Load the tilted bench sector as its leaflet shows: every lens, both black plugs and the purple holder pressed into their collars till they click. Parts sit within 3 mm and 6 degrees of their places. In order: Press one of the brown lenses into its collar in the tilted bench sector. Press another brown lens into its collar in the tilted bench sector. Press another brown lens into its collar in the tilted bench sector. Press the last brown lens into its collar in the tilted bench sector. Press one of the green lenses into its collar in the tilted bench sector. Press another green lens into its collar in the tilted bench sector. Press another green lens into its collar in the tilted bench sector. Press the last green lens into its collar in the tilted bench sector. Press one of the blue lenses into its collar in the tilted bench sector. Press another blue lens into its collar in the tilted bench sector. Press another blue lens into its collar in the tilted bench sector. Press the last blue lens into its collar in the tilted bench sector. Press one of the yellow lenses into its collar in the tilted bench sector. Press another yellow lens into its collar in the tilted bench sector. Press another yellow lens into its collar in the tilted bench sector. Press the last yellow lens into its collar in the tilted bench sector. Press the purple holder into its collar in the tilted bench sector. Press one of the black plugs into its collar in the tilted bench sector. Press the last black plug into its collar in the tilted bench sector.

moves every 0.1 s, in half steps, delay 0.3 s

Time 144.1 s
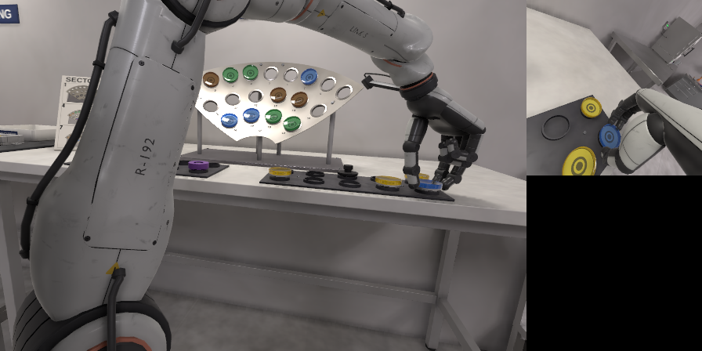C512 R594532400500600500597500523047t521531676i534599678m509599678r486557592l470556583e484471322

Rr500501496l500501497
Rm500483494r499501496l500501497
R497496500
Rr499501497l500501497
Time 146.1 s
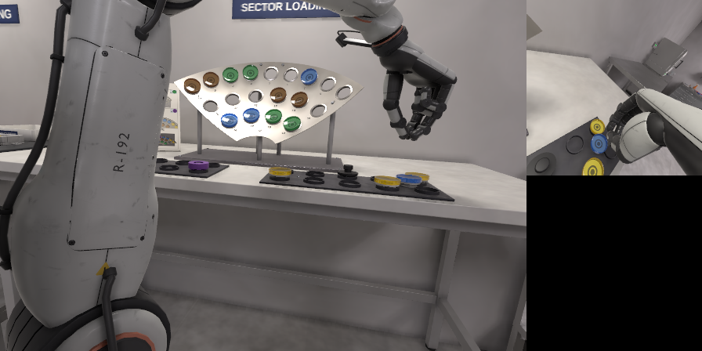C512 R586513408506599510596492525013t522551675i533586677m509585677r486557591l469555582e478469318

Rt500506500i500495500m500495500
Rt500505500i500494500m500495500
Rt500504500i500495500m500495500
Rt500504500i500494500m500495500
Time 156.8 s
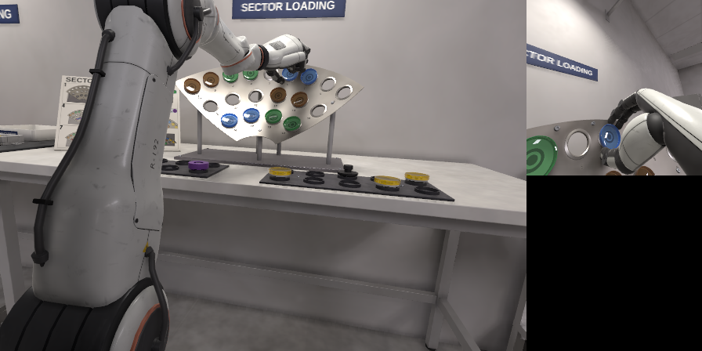C512 R522465502531540586570429508054t522528676i535603679m509603678r486560581l469559573e469474339

R498482428491502505500t500499500r500501505l500501504
R509494411485504508500r500500503l500500503
R524506405480506512500r500500503
R534516406477506512500t500501500
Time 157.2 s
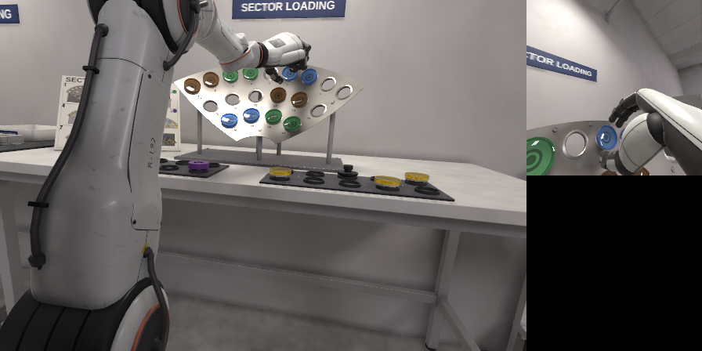C512 R521463495531542585571430509066t521521676i534609678m509609678r486557590l470555582e468471331

R539522410474506512500t500501500
R543526411473506514500
R545530418472506515500
R548534417472508515500
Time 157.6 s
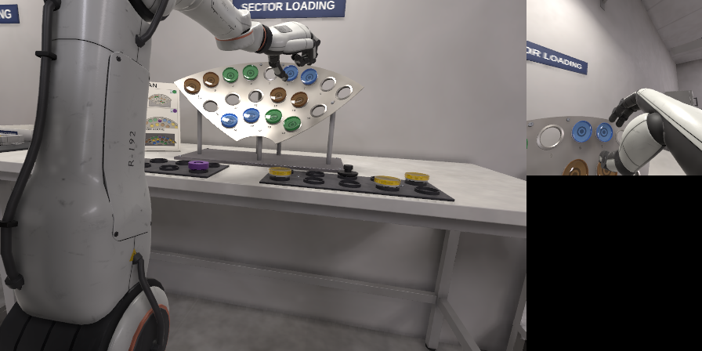C512 R527466475531555577576437515065t521523676i534609678m509609678r486557594l469556584e466468315

R550536422472508515500
R551538423472508515500
R551540426470508514500
R551540426470508514500
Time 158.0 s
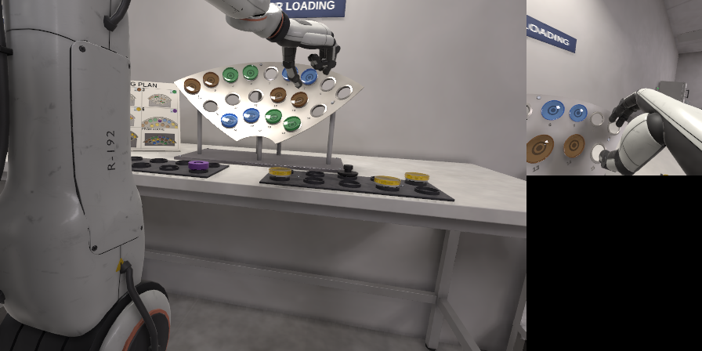C512 R536473458528570565583448521064t521524677i534609678m509609678r486557594l469556584e465468308

R552544429470508514500
R553548430470508514500
R553550433470508514500
R553550433472508515500
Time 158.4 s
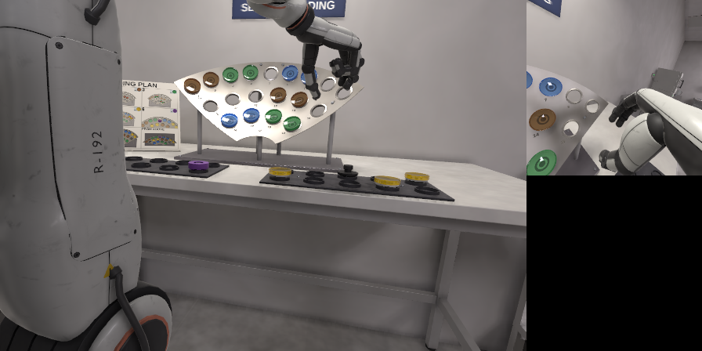C512 R548484439521587546590464526064t521524677i534609678m509609678r486557594l469556584e465468306

R554554435473508514500
R554558435474508512500
R551562438475508511500
R549566442475506511500
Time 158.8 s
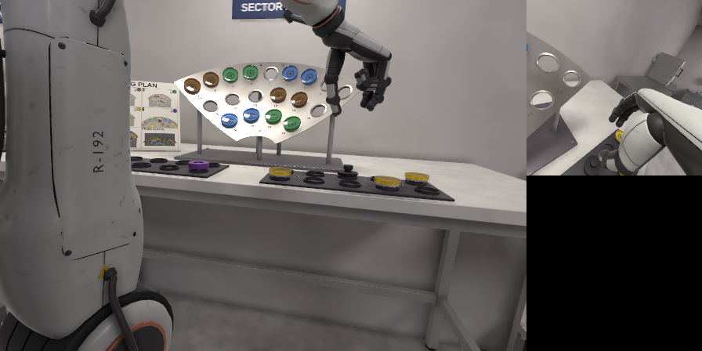C512 R558495425513595528594479527064t521524677i534609678m509609678r486557594l469556584e466468309

R545570449480506509500
R537570458482504509500
R523560472486504504500
R510544488492502501500
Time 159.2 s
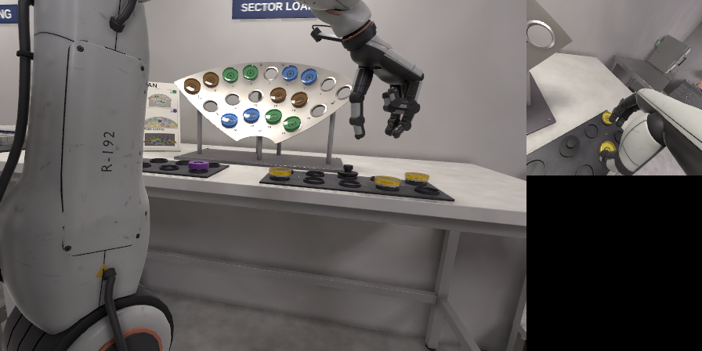C512 R569509411505599510596493525064t521524677i534609678m509609678r486557594l469556584e470468313

R501522496
R500506497
hold
hold
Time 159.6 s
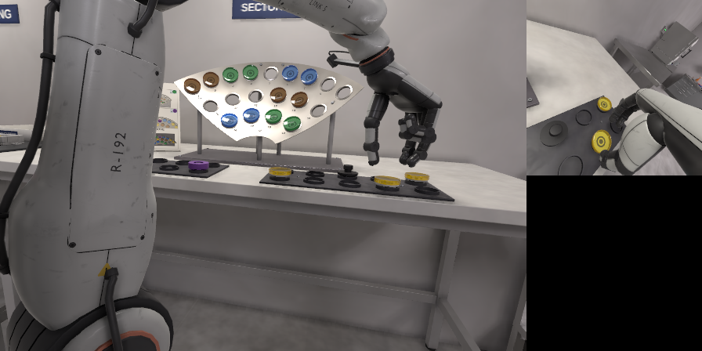C512 R574522404500600501597500523064t521524677i534609678m509609678r486557594l469556584e473469315

hold
hold
R497498500
hold
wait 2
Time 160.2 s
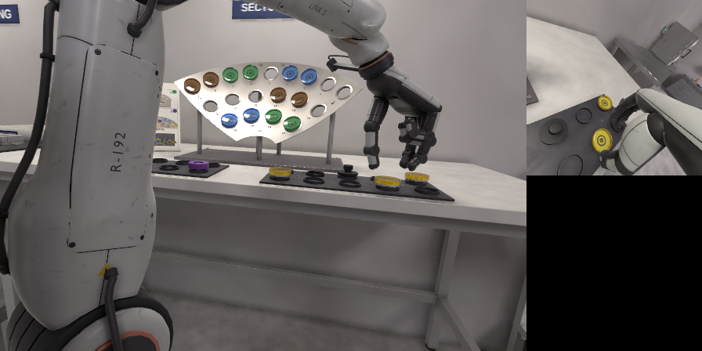C512 R575523404500600500597500523064t521524677i534609678m509609678r486557594l469556584e473468315

R497512500
R494526501t500503500i500497500m500497500
R494532501t500505500i500495500m500495500
R497530500i500495500m500495500
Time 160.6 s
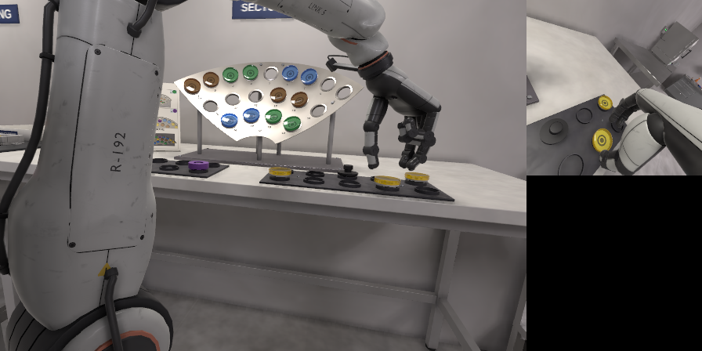C512 R574524404501600500597499523064t521524677i534609678m509609678r486557594l469556584e473468315

R498526499t500504500i500495500m500495500
R498518499t500504500i500495500m500495500
R498508499i499500500m500495500
Rt500504500i500501500m499500500
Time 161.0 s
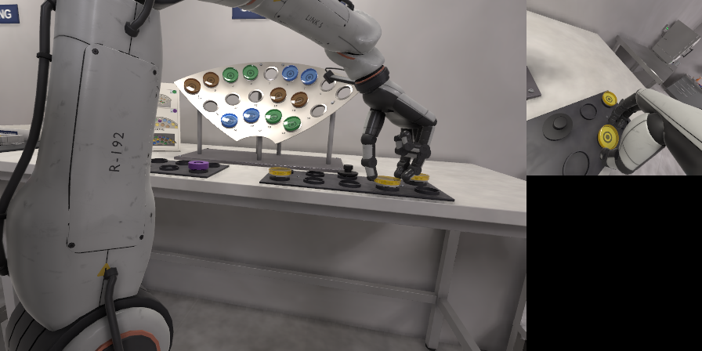C512 R573531404500600500597500524053t522529677i534603678m509603678r486557594l469556584e473468315

Rt500506499i499496499m500497499r500500499
Rt501520496i499487498m500489497r500500496l501500497
Rt503532491i498481496m500482494l501501496
Rt503536489i498480495m499481493r500500496
Rt503537489i498479495m499480493r500500496l501501496
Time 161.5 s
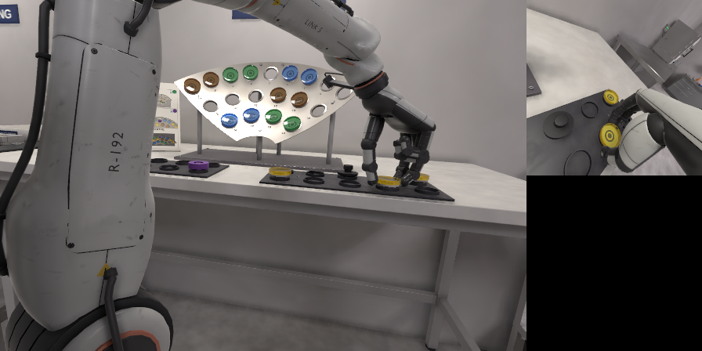C512 R573532404501600500597499523049t522532676i534602678m509602678r486557593l469556584e473468315

Rr500500496
R498496499r500501496l500501497
R497478500501500498500r500501496l500501497
R495456503504500495500
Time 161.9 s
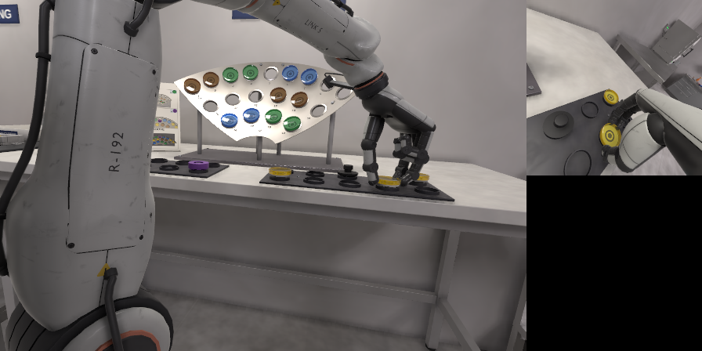C512 R573532404501600500597499523046t522533676i534600678m509600678r486557587l470557579e473468315

R488430514510500491500r499501496l500501497
R481418526516498484500
R472414539519498480500
R468418548522498477500r500502498l500501499
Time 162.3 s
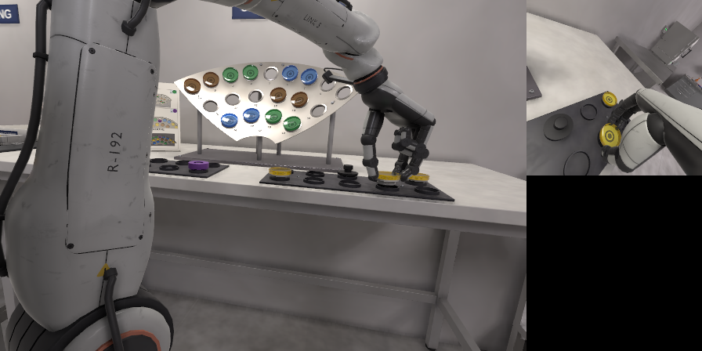C512 R573528405502600501597498523046t521533676i534600678m509600678r486558583l470558575e472468314

R467426553525498476500
R468434554525498476500
R467440556526496475500
R468442557526496475500
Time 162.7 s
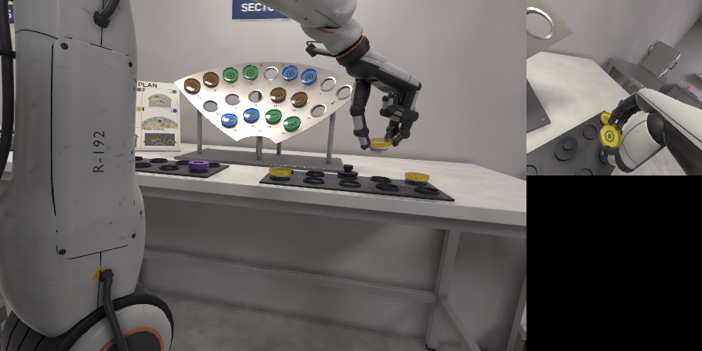C512 R568510414516597515595480523046t521533677i534600678m509600678r486559580l469559573e467468309

R469446560526498475500
R470450561525498476500
R470450564525496476500
R472452568526496475500
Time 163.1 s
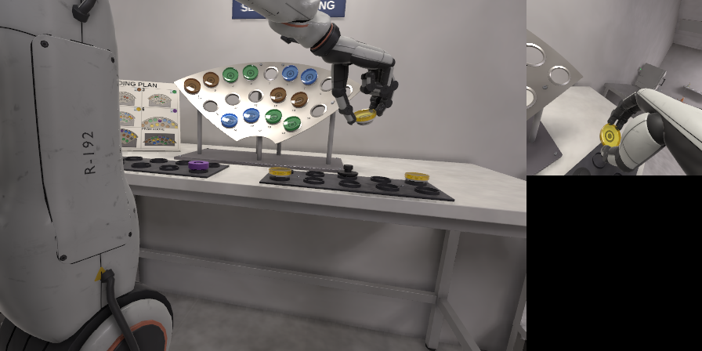C512 R562495427534588533589459519046t521533677i534600678m509600678r486560580l469560573e464468305

R474456575526498475500
R476460582525498476500
R485468587522498479500
R498480581518498481500
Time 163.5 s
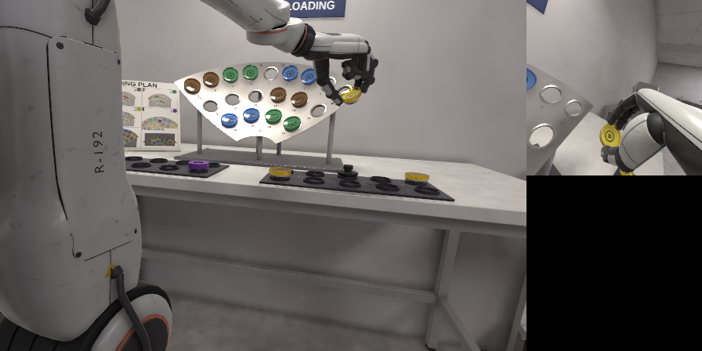C512 R556482444549571551578438510046t521533677i534600678m509600678r486560580l469560573e465468308

R507496563514498486500
R514508540509498492500
R513506519
R507502504
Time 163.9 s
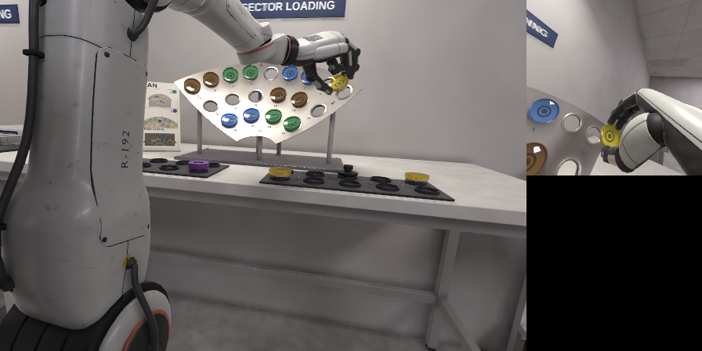C512 R553475463558555560568427501046t521533677i535599678m509599678r486560580l469560573e469469321

hold
hold
hold
hold
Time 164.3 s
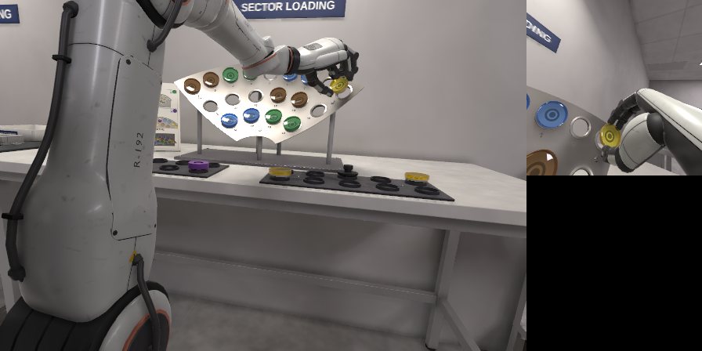C512 R555476467558552562567426500046t521533677i535599678m509599678r486560580l469560573e470469324

hold
R501498496
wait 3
R506504502501500498500
R509508508
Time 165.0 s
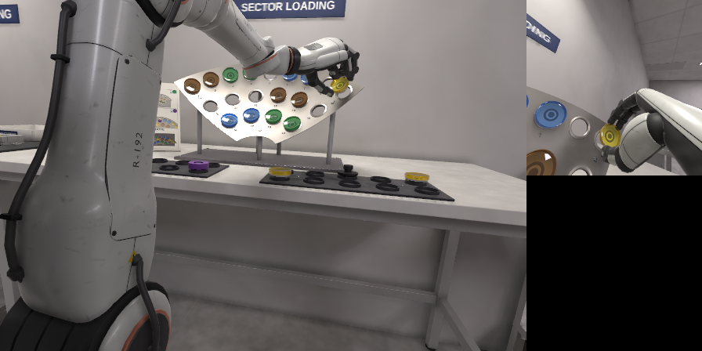C512 R555476466558552562567426499046t521533677i535599678m509599678r486560580l469560573e469469323

R512512510
R512510510503500500500
R511508509
R508504506
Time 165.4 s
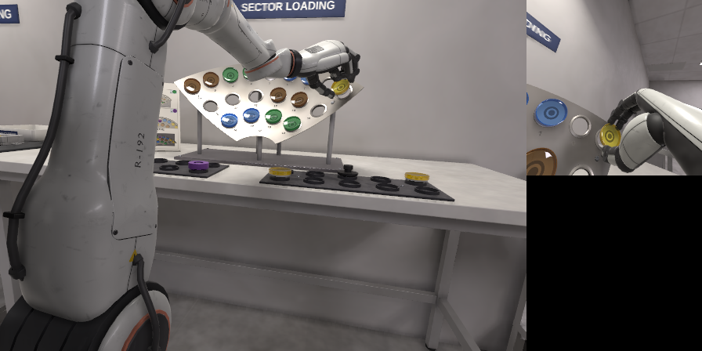C512 R557477468559551563566425499046t521533677i535599678m509599678r486560580l469560573e470470325

R506504505
R506504505
R505502504t504538488i497481495m500482494r499501499
hold
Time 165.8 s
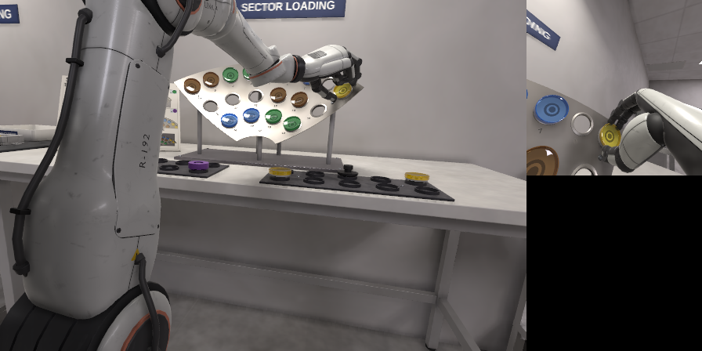C512 R559480470559551563566425498046t521533677i535599678m509599678r486560580l469560573e471471328

hold
R503502500t502520496i498490498m499491497
R500500497t499500500i500499500m499500500r501500500
Rt500499500i500501500m500501500
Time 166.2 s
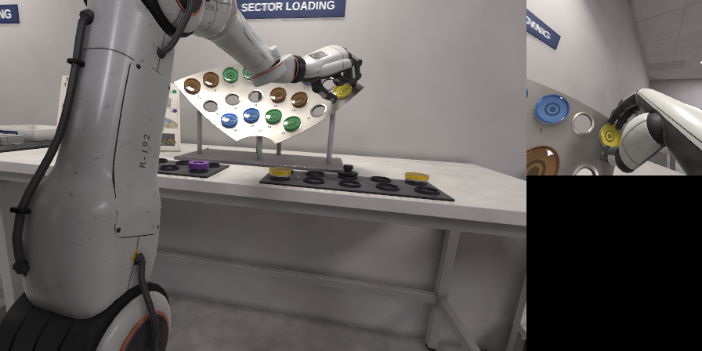C512 R559480471558551563567426499046t521533676i534600678m509600678r485561579l469560573e471471328

Rt500498500i500501500m500501500
Rt500498500i500502500m500502500
Rt500497500i500502500m500502500r499500500
Rt499495500i500504500m500504500r499500504l501497503
R500498497500500500500i499503500m500502500r499499505l501497504
R490490484499500502500t499492500i499505500m500505500r500499504l501496505
R484480466496500505500r500496506l501499506
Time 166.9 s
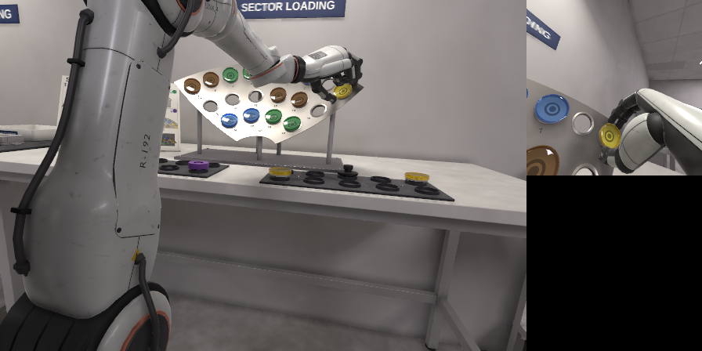C512 R559480470559551563566425499052t522530676i535603678m509603678r486560580l469560573e471471328

R495484441490502509500t500497500r500497506
R517502423483502517500t501501500r500498505l500500505
R537518424479502522500r500500503
R549526429477502525500r500500503l500500503
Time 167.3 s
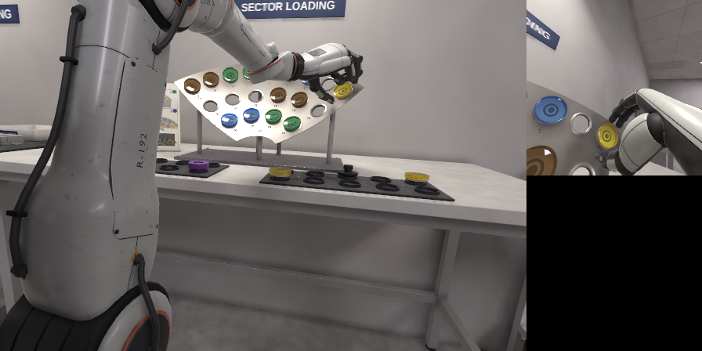C512 R557478467558552562568426499065t521523676i534608678m509608678r486558586l470555579e470470324

R554534438474502525500r500501502
R553534445474502525500r500501502l501500501
R551536451475502524500
R551536454475502524500
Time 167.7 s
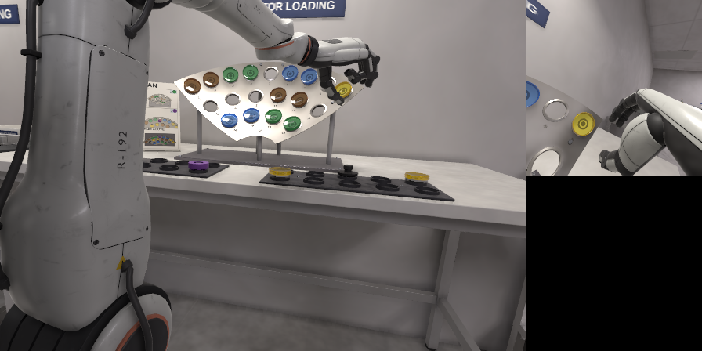C512 R564483451550569553578438508064t521523676i534609678m509609678r486556592l469555584e468468315

R553540458475504524500
R553542458475504524500
R553546461475502524500
R555546459475502524500
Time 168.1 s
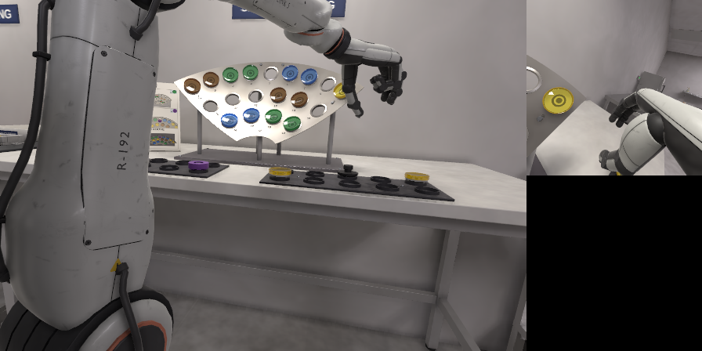C512 R576493438534587535589458518064t521523676i534609678m509609678r486557594l470556585e473469319

R556554461475502524500
R556558461476502522500
R553564464478502521500
R547566469480502517500
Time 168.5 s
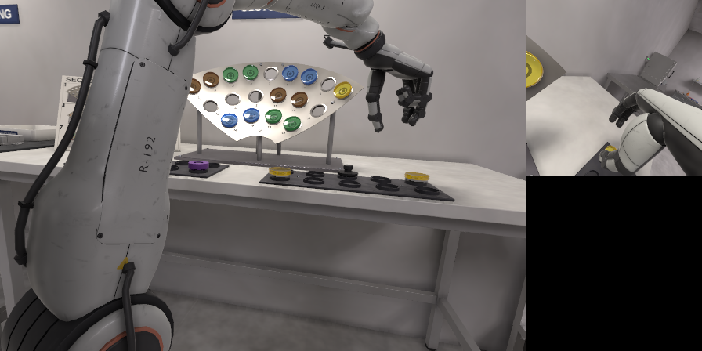C512 R588504429517597518595480523064t521523676i534609678m509609678r486557594l470556585e484473328

R529556480485502511500
R513540490493502505500
R504516495
R500504497
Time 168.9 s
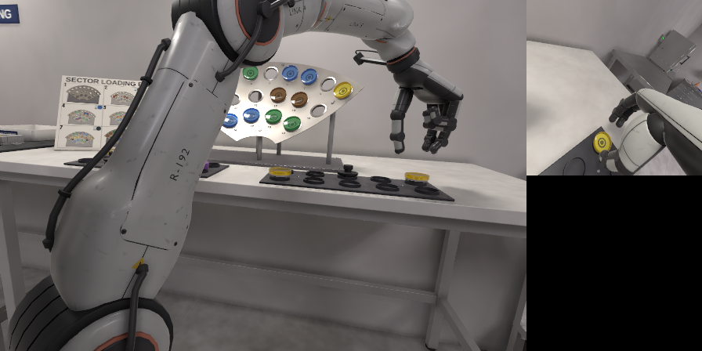C512 R597517421503600503597497524064t521523676i534609678m509609678r486557594l470556585e493477335

hold
hold
hold
hold
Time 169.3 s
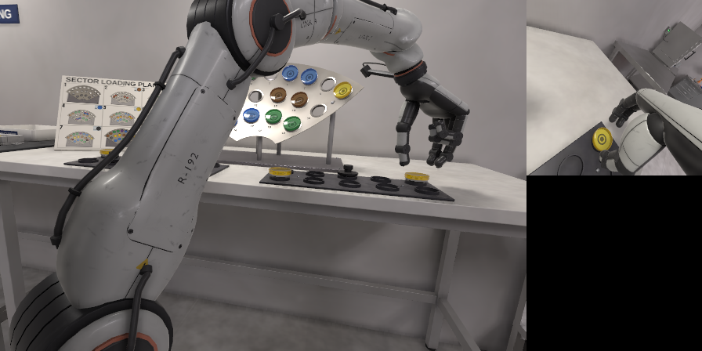C512 R599523420500600500597500523064t521524676i534609678m509609678r486557594l470556585e495479336

R496496499
hold
hold
hold
R499512502
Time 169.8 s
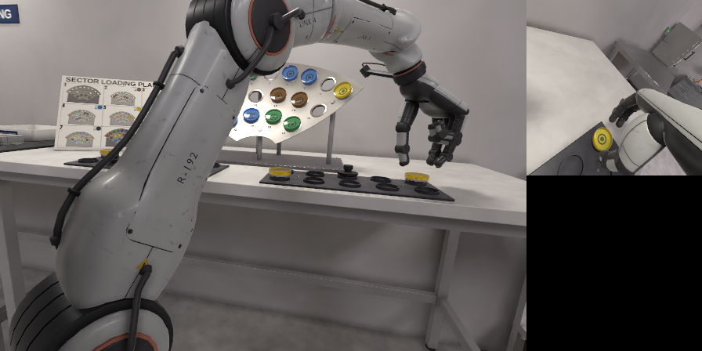C512 R599523420500600500597499523064t521524676i534609678m509609678r486557594l470556585e495479336

R500526503t500503500i500497500m500497500
R499532502500498500500t500505500i500494500m500495500
R497528500m500495500
R498522499t500504500i500494500m500495500
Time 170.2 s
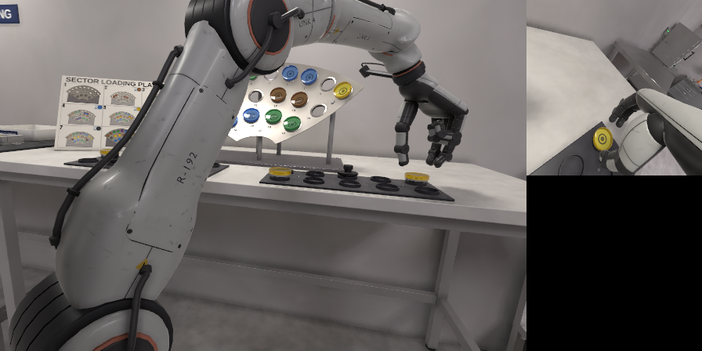C512 R599524420501600500597499523064t521524676i534609678m509609678r486557594l470556585e495479336

R498518499t500503500i500494500m500495500
Rt500503500i500494500m500495500
Rt500499500i500499500m500494500
Rt500507499i499496499m500497499r500500499l500500499
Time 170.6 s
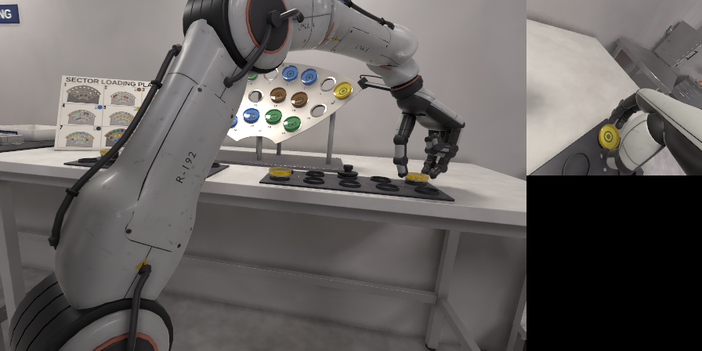C512 R599531421500600500597500524053t522528676i534603678m509603678r486557594l470556585e494478336

Rt501523495i499490497m500492496r500501496l500500497
Rt503537490i498483495m500486494r500500496l501500496
Rt504538489i498482495m500483494r500500496l501501496
Rt504538489i497481495m499482494r500500496l501501496
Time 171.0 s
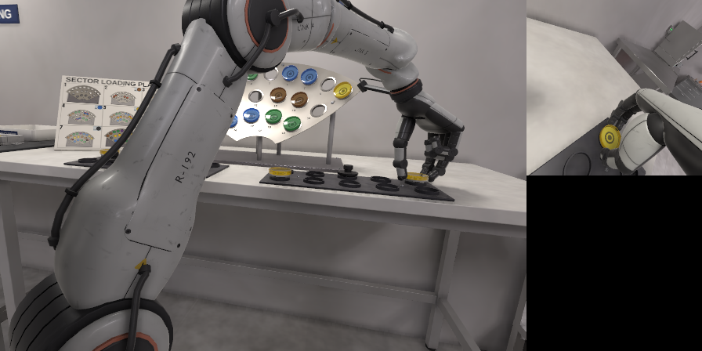C512 R599532421500600500597500524050t522528677i534599678m509599678r486557594l470556585e494478335

Rr500501496l501501496
R498494499r500501496l501501497
R497476497501500498500r500501496l500501497
R493456499504500498500
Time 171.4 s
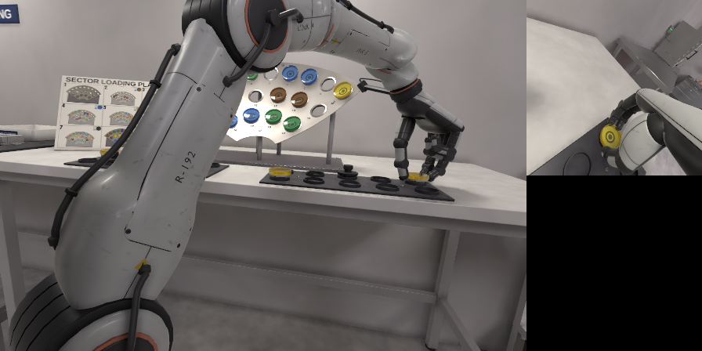C512 R599532421500600500597499524046t521531676i534598678m508599677r486557587l470557579e494478335

R481432507511500493500r499501496l500501497
R467418517516498487500
R454414524518498484500
R446420531521500484500r500502498l500501498
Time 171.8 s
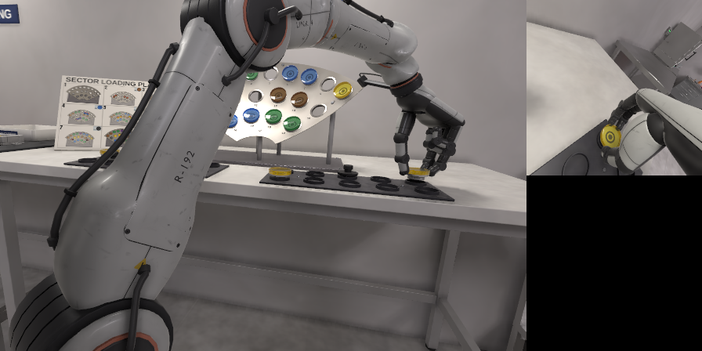C512 R598526421502600503597498523046t521531676i533598678m508599677r486558583l470558575e492477334

R439424535525500482500
R437430538527498481500
R433434540528498479500
R433436543528498479500
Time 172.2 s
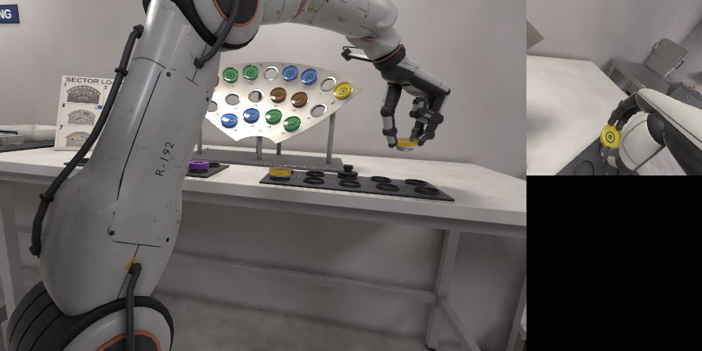C512 R588507428514597518596482523046t521531676i533598678m508599677r486560580l469559572e482472326

R436440543527498481500
R433444546528498482500
R433446549529498480500
R437450551528498479500
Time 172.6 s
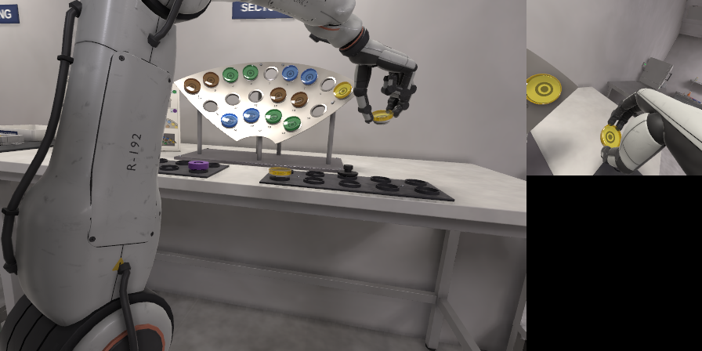C512 R575493439529588537591463518046t521531676i533598678m508599677r486561579l469559572e472469318

R436452556527498481500
R435454560528498482500
R439456564525498482500
R444462568524498484500
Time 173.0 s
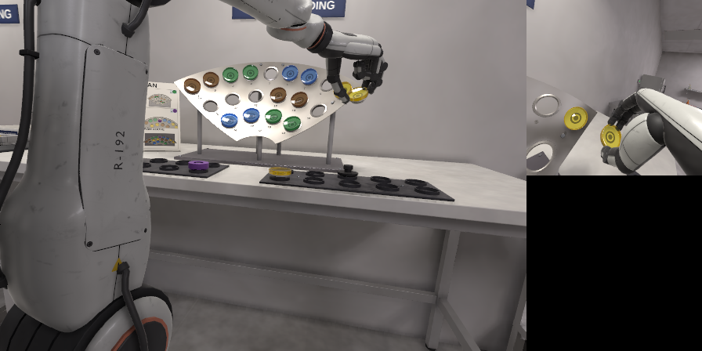C512 R563482449540575553585448511046t521531676i533598678m508599677r486561579l469559572e468468314

R454472574523498485500
R469484575519498487500
R489498561512500492500
R505506541507500495500
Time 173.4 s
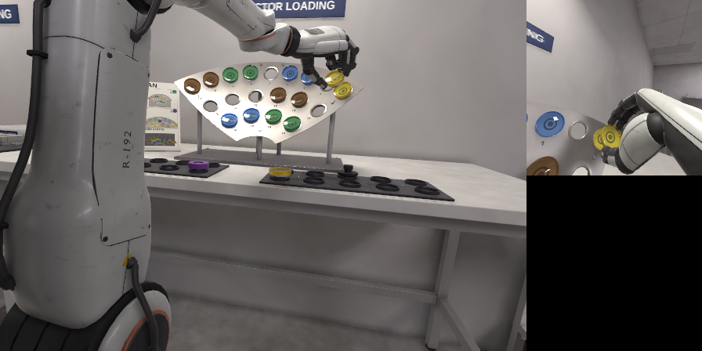C512 R548470466549556567576435499046t521531676i533598678m508599677r486561579l469559572e468469321

R510506519
R506502505503500500500
hold
hold
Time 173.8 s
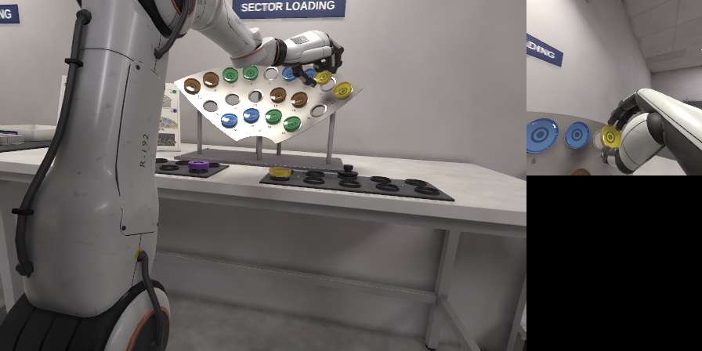C512 R545469478551548571572431495046t521531676i533598678m508599677r486561579l469559572e469471329

hold
hold
R501498496
R504498495
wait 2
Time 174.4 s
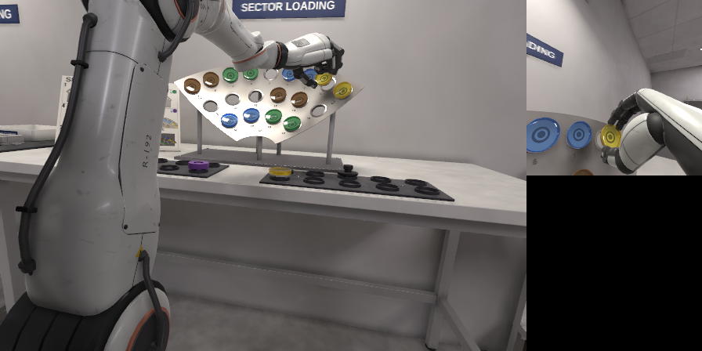C512 R546470479551547571572431494046t521531676i533598678m508599677r486561579l469559572e470471330

hold
R505502504501498498500
R508506512503498500500
R511510515
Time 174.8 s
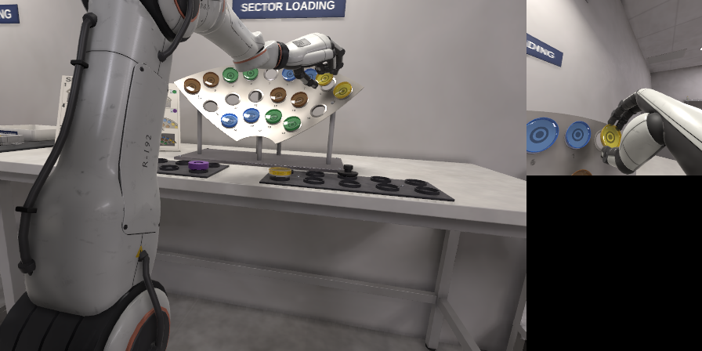C512 R546470479551547571572431494046t521531676i533598678m508599677r486561579l469559572e470471330

R510506513
R509506510501500498500
R509506508
R508502506
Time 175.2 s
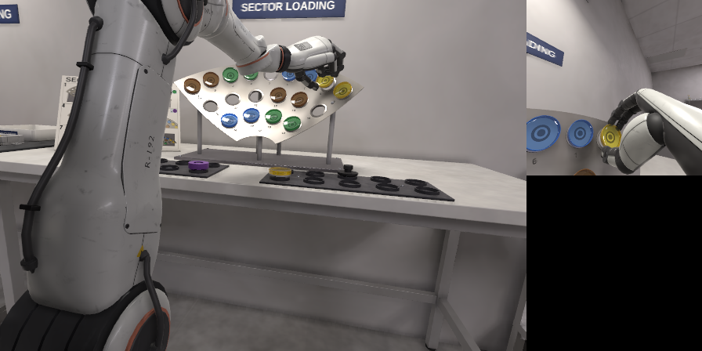C512 R548471481551547572572431494046t521531676i533598678m508599677r486561579l469559572e471472332

R505502507
hold
hold
R503502500t501519496i499490498m500491497
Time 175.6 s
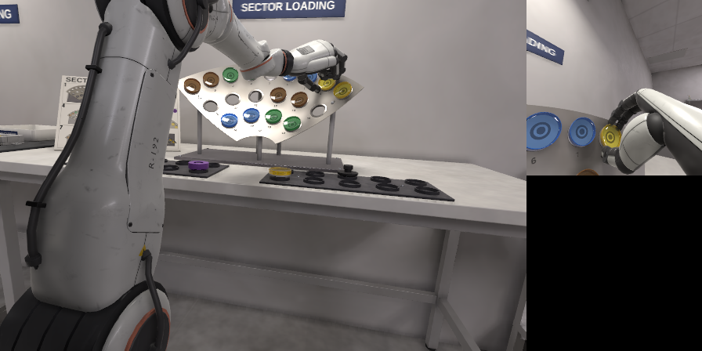C512 R549473484551546573572430494046t521531676i533598678m508599677r486561579l469559572e471473335

R501500498t499500500i500499500m500499500
R500500497t500499500i500501500m500501500
Rt500499500i500502500m500502500
Rt500499500i500502500m500502500
Rt500498500i499502500m500502500
R498496496500500500500t499496500i499503500m500503500
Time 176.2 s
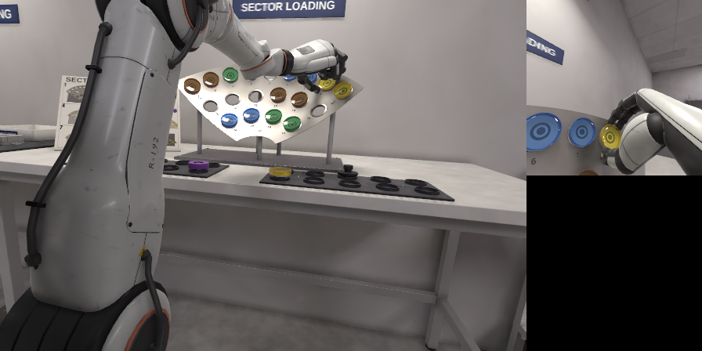C512 R549473483551546573572430494050t522529676i534601678m508601678r486561579l469559572e471473335

R490490481497498500500t499492500i500507500m500507500r500500504l501498505
R475482461494496501500t500495500m501506500r500498505l500498505
R463482435486490504500t500498500r500497510l501497508
R457492420476486506500t500501500r500499506l500499505
R458506416471482507500r500500505l500500504
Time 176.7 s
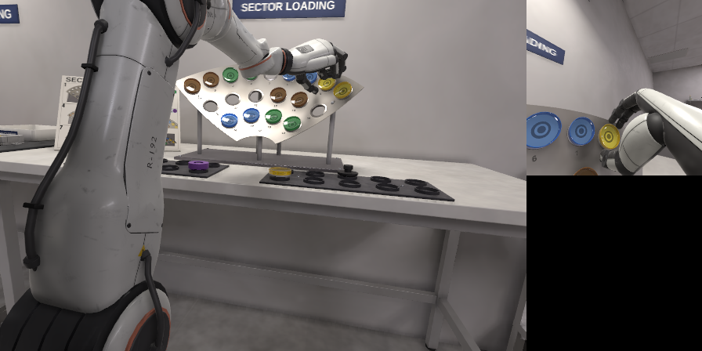C512 R548472481550547572572430496062t521524676i533606678m508607678r486560582l469558575e471472333

R459520421468482510500r500500503l501500502
R464528428468482510500r500500503l501500502
R465532432467480509500r500500503l501500502
R470536436465480510500r500499502l500500502
